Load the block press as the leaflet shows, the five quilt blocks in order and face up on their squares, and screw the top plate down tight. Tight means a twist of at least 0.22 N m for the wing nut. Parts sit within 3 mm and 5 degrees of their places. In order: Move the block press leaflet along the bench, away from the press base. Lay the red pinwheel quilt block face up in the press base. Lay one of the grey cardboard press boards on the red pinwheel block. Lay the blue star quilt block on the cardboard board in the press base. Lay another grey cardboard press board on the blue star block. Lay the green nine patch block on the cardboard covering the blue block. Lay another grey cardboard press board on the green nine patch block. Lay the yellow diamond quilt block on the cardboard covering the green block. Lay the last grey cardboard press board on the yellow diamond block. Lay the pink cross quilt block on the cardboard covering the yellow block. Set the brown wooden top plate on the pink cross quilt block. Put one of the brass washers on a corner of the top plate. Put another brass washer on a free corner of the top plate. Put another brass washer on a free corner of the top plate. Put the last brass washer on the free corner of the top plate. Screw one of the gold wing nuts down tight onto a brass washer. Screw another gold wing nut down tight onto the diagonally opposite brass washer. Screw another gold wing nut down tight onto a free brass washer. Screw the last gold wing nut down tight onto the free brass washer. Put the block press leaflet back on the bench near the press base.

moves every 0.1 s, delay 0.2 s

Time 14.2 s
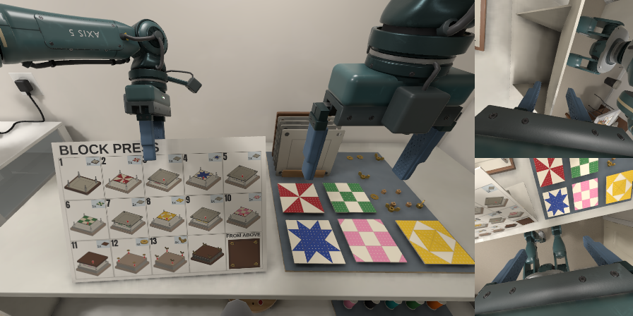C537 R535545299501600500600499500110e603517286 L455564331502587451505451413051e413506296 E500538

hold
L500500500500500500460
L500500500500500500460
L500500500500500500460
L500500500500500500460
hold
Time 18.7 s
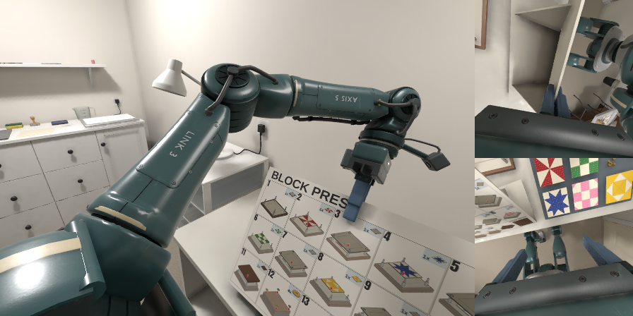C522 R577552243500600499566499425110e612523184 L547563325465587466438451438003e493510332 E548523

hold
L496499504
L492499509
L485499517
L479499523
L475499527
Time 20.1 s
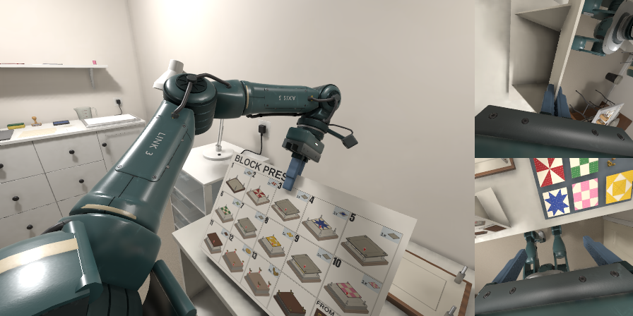C522 R577552243500600499566499425110e612523183 L523563353465587466438451438003e475514340 E549523

L489499516500489501500
L492500512500487501500
L494500510500486500500
L495499509500487500500e496500501
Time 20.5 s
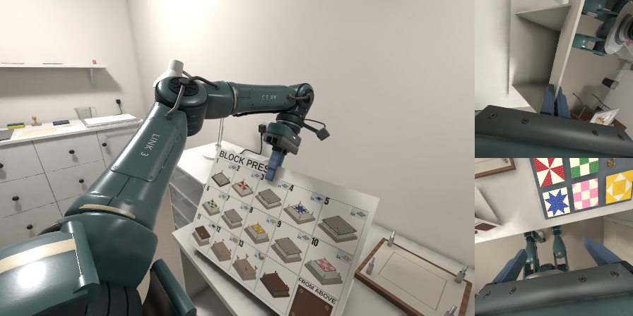C522 R577552243500600499566499425110e612523184 L515563363469587462446450432003e471515341 E549523

L496499509500487500500
L496499510500487500500
L496500510499486500500
L495499510499486500500
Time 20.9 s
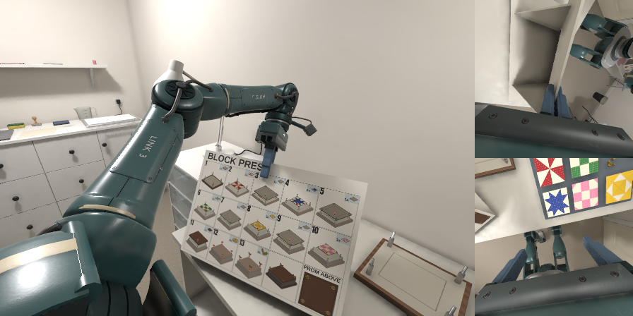C522 R577552243500600499566499425110e612523183 L513564367477587456461451422003e469516342 E549523

L495499511500486501500
L495499510500486501500
L495500509500486500500
L495500510500486500500
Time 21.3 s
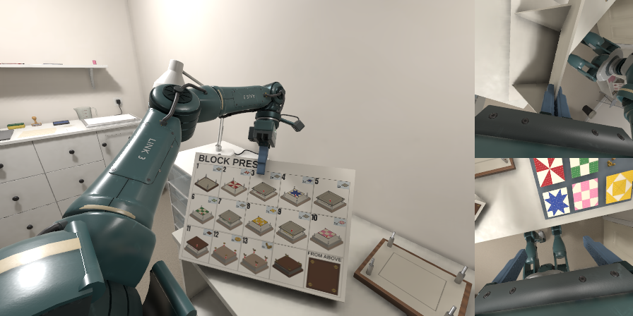C522 R577552243500600499566499425110e612524183 L511564371487587453478451416003e468518343 E549523

L495499511499486500500e494510503
L496499511499486500500
L495500512500486500500
L496499511500486499500
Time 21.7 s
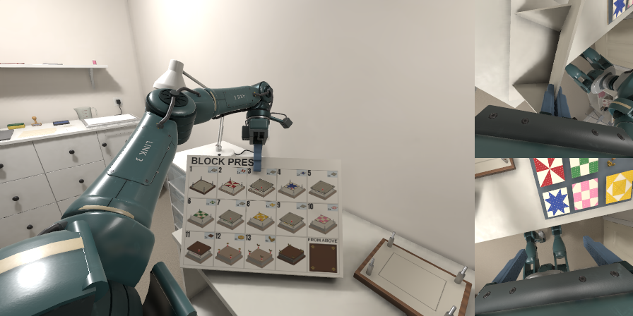C522 R577552243500600499566499425110e612524183 L509564376497587451497451413003e465521344 E549523

L496499510499487499500
L495500510499487500500
L495500511500486501500
L495499512500485500500
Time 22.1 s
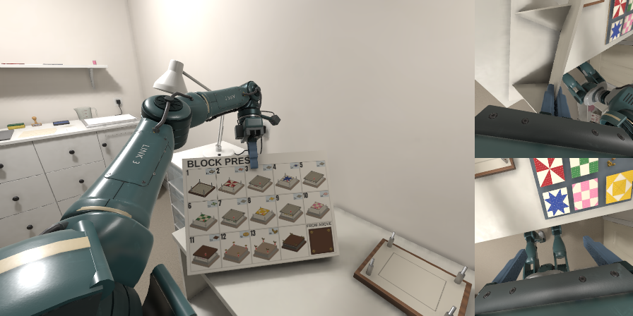C522 R577552243500600499566499425110e612524183 L508564381509587451515451414003e463523345 E549523

L496499512500486499500
L495499512499486499500
L495499512499486500500e495507501
L495499512500486500500
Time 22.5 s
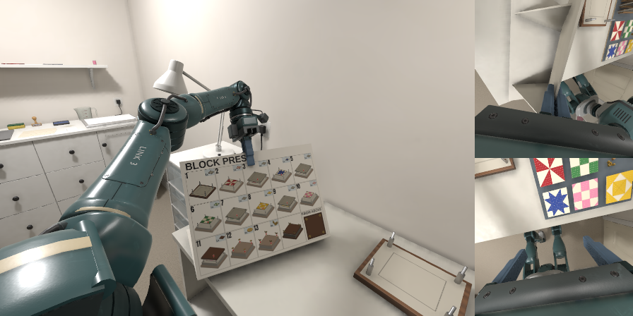C522 R577552243500600499566499425110e612524183 L506564386519587454533451419003e461524345 E549523

L495500512500486500500
L495499511500486499500
L496500510500488499500
L497502507499491500500
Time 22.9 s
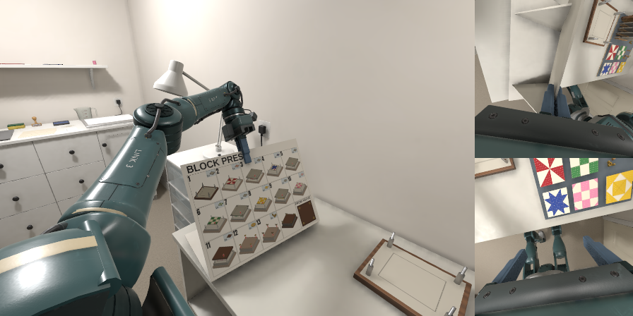C522 R577553243500600499566499425110e612524183 L503565391527587459550451429003e458526346 E549523

L497506505499494500500
L498508502
L499509501500499499500
L501507500
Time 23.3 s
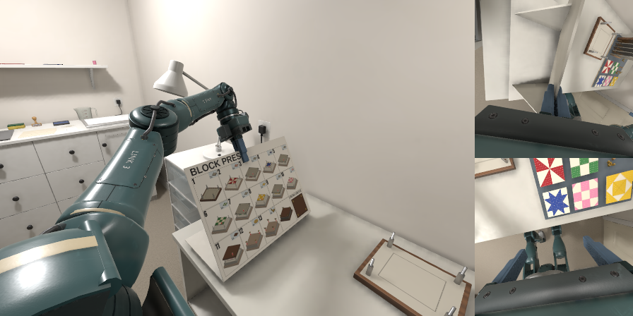C522 R577553243500600499566499425110e612524183 L502566395533587464560451437003e456527346 E549523

L500504499
L500501499
hold
hold
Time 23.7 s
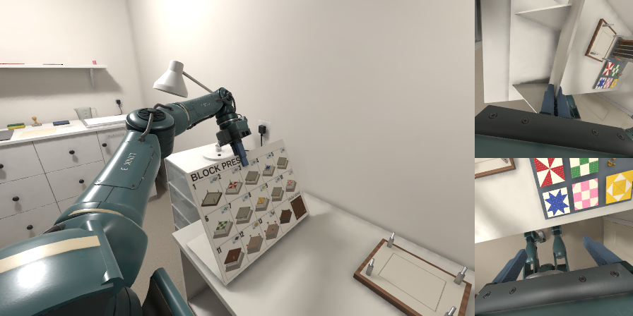C522 R577553243500600499566499425110e612524183 L502569395534587464560450437003e454529346 E549523

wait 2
L500500500
L500502500
L500502500
L500502500
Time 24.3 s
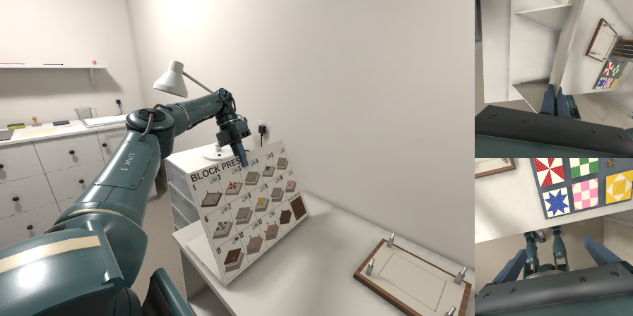C522 R577553243500600499566499425110e612524183 L502570395534587464560451437003e454529346 E549523

L500501500
L500501500
L500501500
L500501499
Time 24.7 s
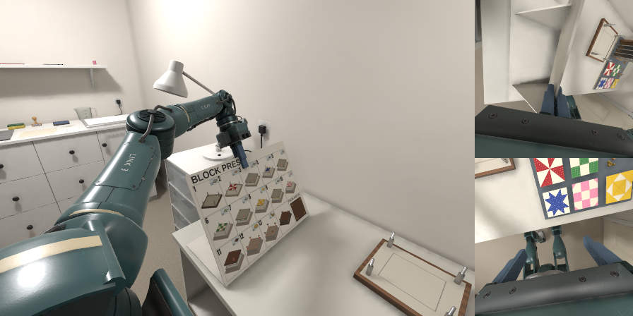C522 R577553243500600499566499425110e612524183 L502571395534587464560451437003e454529346 E549523

hold
L500501499
L500501500
L500499500
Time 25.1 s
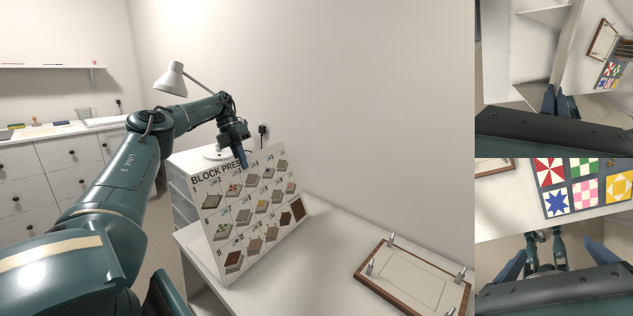C522 R577553243500600499566499425110e612524184 L502572395534587464560450437003e454529346 E549523

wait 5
L500500500500500500537
hold
hold
hold
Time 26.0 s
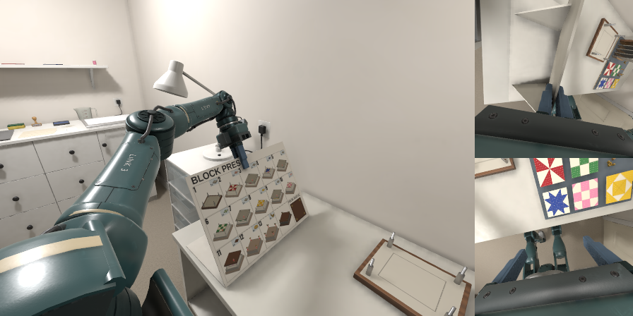C522 R577553243500600499566499425110e612524183 L502571395534587464560451437014e454529346 E549523

hold
hold
hold
hold
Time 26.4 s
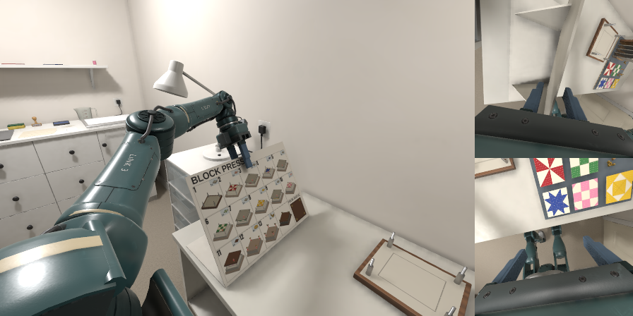C522 R577553243500600499566499425110e612524183 L502572395534587464560450437040e454529346 E549523

hold
L499499499
L497498498
L492495497
L487491495
L480487492
L475485491
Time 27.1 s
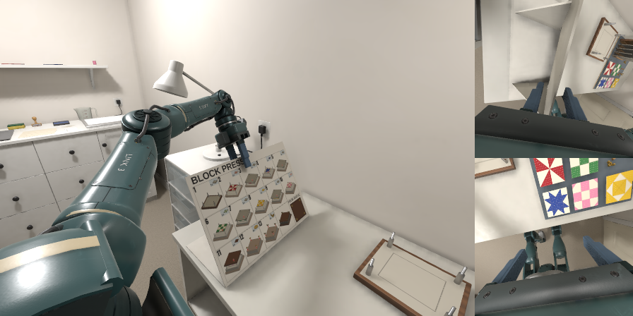C522 R577553243500600499566499425110e612524183 L500571394534587464560450437040e452529346 E549523

L472484490
L473483489
L473483489
L476484488
